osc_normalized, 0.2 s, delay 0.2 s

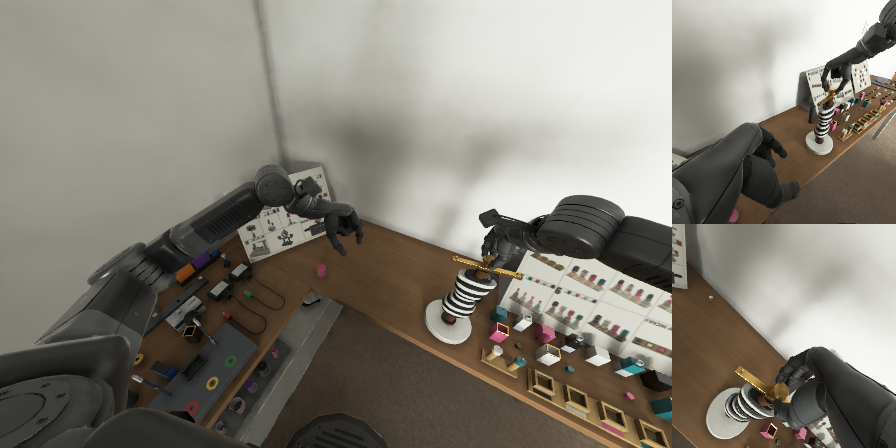R 495 -242 1084, -1 1 -100, 100 -6 -1, 19, tips 14 29 124, 24 64 125, 5 63 124, -9 40 58, -21 40 53. L 434 83 1107, -28 -47 -84, -86 52 0, 23, tips 15 -21 125, 15 -73 126, 6 -43 74, -10 -40 66, -21 -39 60. Base. Head 15 42. Camera 72 21 1496, 72 20 -66, 26 -97 0

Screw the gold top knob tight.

[0.000, 0.004, 0.000, -0.005, 0.001, -0.636, 0.91, 0.000, 0.000, 0.000, 0.000, 0.000, 0.000, 0.000, 0.000, 0.000, -0.005, 0.010, -0.009, 0.000, 0.000, 0.000, 0.001, 0.003, -0.001, 0.000, 0.000, 0.000, 0.53, 0.000, 0.000, 0.000, 0.000, 0.000, 0.000, 0.000, 0.000, 0.000, 0.000, 0.000, 0.000, 0.000, 0.000, 0.000, 0.000, 0.000, 0.000, 0.000, 0.000]
